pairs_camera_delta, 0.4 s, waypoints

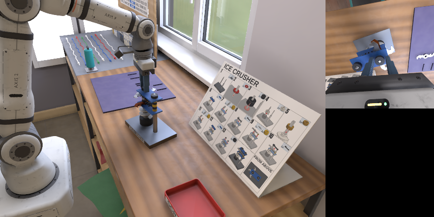R -69 -84 959, 1 84 55, -37 -51 78, 32. Camera 643, 0 -84 -54

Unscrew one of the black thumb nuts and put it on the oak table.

position x=+0 y=+0 z=+0 rotation rx=+0.2 ry=+5.1 rz=+3.2 grip=+8
